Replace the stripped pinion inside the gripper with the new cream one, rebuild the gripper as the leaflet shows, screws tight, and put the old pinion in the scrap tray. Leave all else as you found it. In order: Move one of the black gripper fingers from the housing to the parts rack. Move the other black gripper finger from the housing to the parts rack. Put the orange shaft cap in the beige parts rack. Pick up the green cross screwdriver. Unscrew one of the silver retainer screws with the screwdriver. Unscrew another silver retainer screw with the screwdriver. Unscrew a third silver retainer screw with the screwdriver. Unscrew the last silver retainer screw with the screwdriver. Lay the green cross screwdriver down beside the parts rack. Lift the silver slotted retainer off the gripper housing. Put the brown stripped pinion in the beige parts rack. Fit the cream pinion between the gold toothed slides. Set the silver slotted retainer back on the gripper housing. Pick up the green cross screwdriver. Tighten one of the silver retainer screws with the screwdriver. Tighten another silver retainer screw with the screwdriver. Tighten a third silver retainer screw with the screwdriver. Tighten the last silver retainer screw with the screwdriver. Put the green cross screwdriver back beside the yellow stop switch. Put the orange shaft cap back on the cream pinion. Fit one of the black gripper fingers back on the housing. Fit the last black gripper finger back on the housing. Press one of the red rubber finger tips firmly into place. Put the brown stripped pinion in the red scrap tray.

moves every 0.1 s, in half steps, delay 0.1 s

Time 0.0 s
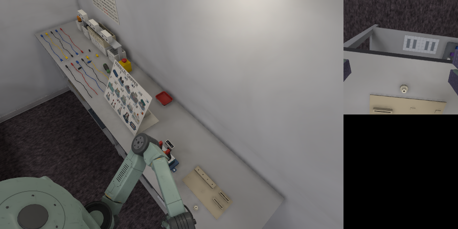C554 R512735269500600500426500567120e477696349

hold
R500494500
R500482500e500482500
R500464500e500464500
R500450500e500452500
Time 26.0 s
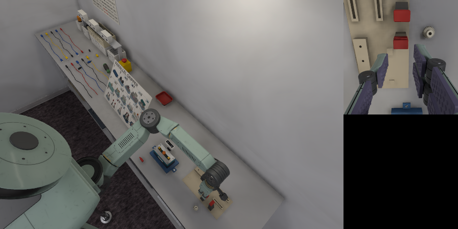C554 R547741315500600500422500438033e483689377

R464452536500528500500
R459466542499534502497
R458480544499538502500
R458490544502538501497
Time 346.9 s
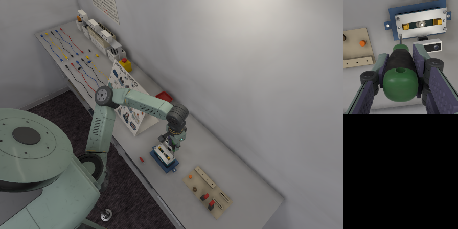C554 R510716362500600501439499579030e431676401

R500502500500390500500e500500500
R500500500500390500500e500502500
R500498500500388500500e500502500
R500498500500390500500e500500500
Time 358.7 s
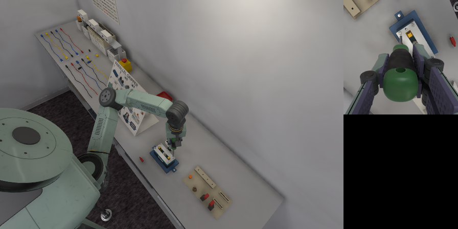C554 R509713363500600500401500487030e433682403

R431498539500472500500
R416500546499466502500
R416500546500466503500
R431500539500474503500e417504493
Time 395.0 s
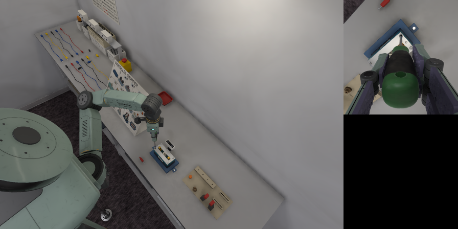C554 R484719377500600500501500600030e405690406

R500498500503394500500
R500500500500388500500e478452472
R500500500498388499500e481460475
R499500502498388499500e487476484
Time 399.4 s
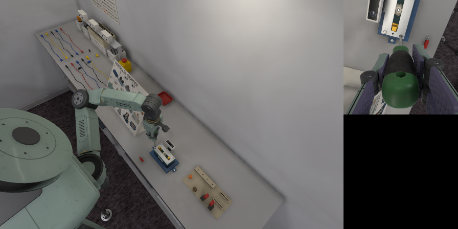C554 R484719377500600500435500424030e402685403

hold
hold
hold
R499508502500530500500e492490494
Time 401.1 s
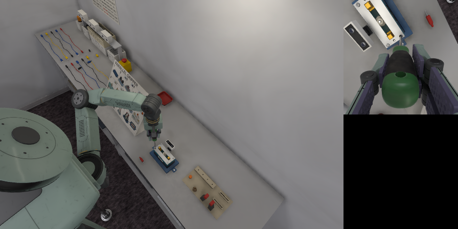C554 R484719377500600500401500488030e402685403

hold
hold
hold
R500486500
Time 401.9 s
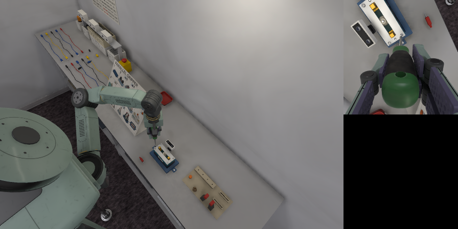C554 R485712376500600500401500486030e403681402

R543496450500478500500
R556500434500470500500e566464490
R562502429500466500500e582478494
R555502436501470498500e579494499
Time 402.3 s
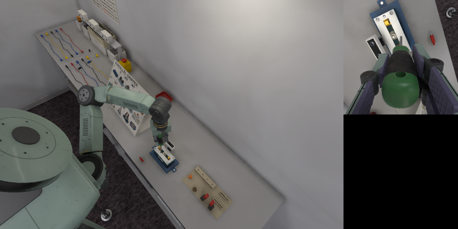C554 R494712364499600500405500469030e413674400

R541502453500478497500e565504502
R524506473498488499500e538508505
R511512488
hold
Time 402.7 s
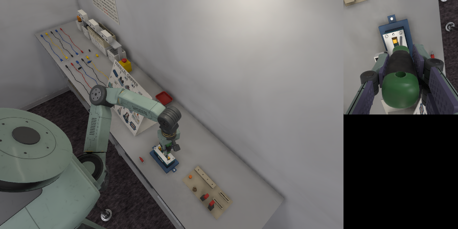C554 R502713356500600500410500456030e426674400

R500504500
hold
hold
R500500500500458500500e500502500
R500498500500416500500e502504501
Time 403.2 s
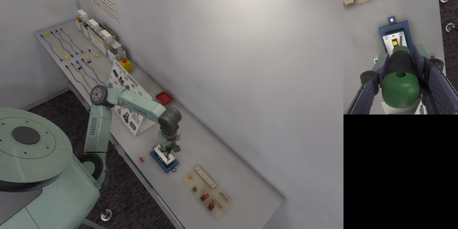C554 R502714355500600500410500456030e427674400

R500498500500394500500e500500500
R500500500501394498500e500500500
R500500500501396498500e502504501
R500500500500398500500e497496498
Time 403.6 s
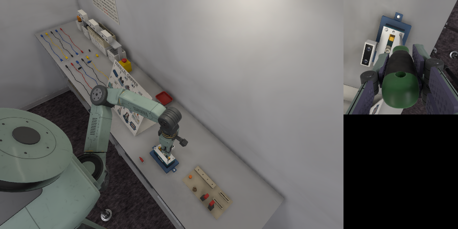C554 R502714355500600500457500410030e427675400

R500498500500394500500e498492496
R500498500500396500500e500500500
R500500500500398500500e502506504
R500500500500396500500e502502501
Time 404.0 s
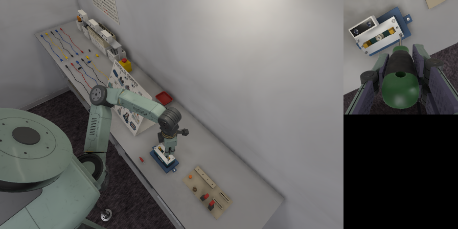C554 R502713355500600500530500405030e427674400

R500500500500394500500e500500500
R500500500500394500500e503504502
R500500500500396500500e498496499
R500500500500394500500e495492497
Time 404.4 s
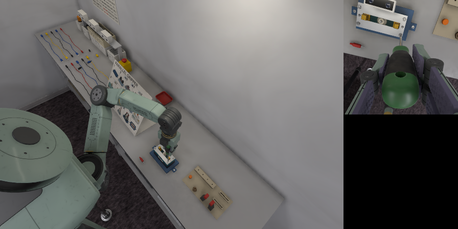C554 R502714355500600500587500450030e427675400

R498500499500396500500e498500499
R500498500500394500500e493488493
R500500500500394500500e495488494
R500498500500402500500e490480490
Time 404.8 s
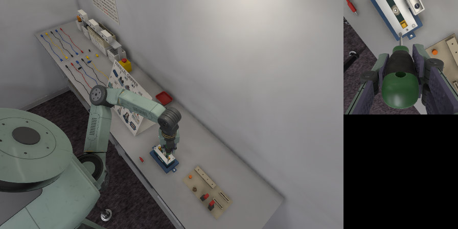C554 R502714355500600500597500524030e426673400

R500500500500436500500
hold
hold
hold
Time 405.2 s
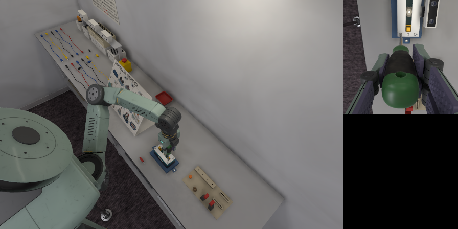C554 R502714355500600500576500565030e424670398

R498510499
R498522499
R498524499
R500518500
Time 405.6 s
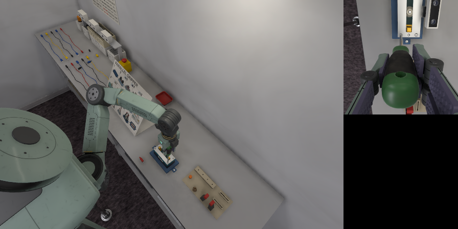C554 R502717355500600500576500565030e424671398

R500510500
hold
hold
R500506500500514500500
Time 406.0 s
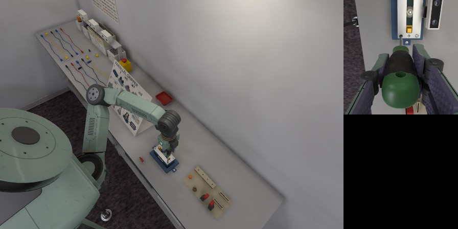C554 R502718355500600500576500565030e424671399

R502508501500534500500e511528515
R502508501500568500500e523548523
R500506503500594500500e528558527
R500506503500610500500
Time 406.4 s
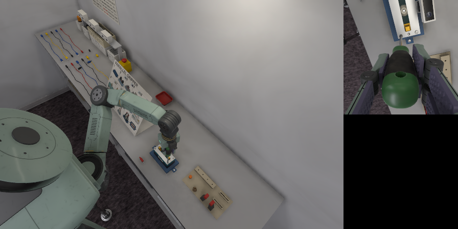C554 R502718355500600500593500536030e427676401

R502506501498612499500e522546518
R500506500500614500500e511524508
R500506500500612500500e502510504
R500506500500610500500e500506503
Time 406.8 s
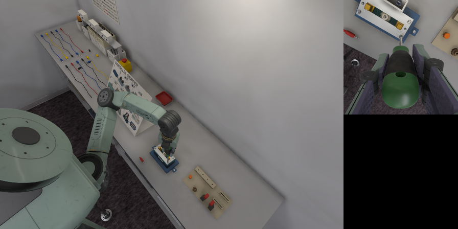C554 R502718355500600500591500458030e431684404

R500506500500612500500e500506503
R500506500500614500500e499502502
R502506501500612500500e496496499
R502506501499612502500e502504501
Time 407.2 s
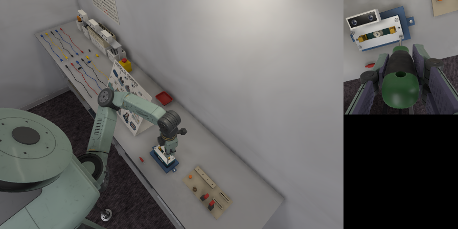C554 R502718355500600500533500406030e432685405

R500506500500612500500e503510502
R500506500500612500500e497500500
R500506500500614500500e494494498
R500506500500614500500e502504501
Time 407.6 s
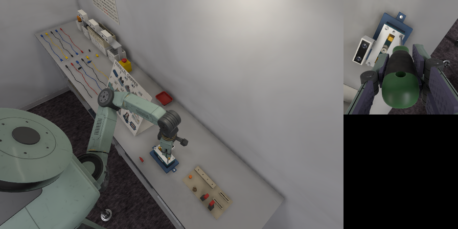C554 R502718356500600500456500410030e432685405

R500506500500614500500e502506501
R502506501500614500500e500500500
R500506500500612500500e498498499
R500506500500610500500e500500500
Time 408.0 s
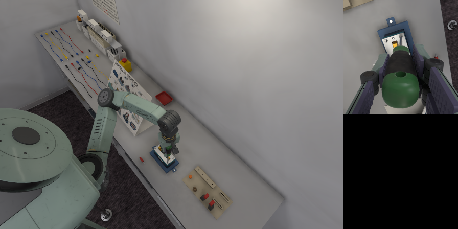C554 R502718355500600500405500470030e431685405

R500504500500614500500e499504502
R502504501500612500500e502504501
R500504500500614500500e503502500
R500504500500612500500e496496499
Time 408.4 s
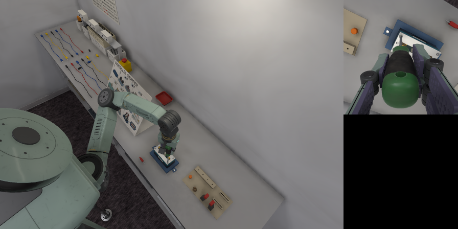C554 R502718355500600500412500548030e432685405

R500504500500614500500e502504501
R500504500500612500500e503506502
R502504501500614500500e498498499
R500504500500612500500e505512503
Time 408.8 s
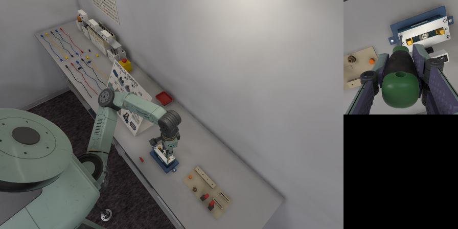C554 R502718355500600500474500597030e432686405

R500504500501604498500
R500498500501568498500
R499492502500520500500
R499490502500462500500
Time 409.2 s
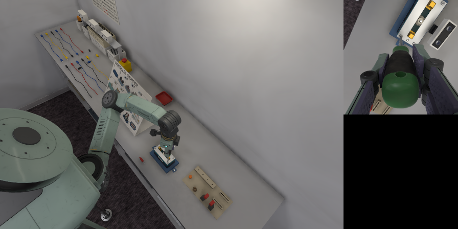C554 R502718355500600500532500595030e435690406

R498494499501416498500e469448485
R500498500501394498500
R500498500500390500500e470454484
R500500500498392499500
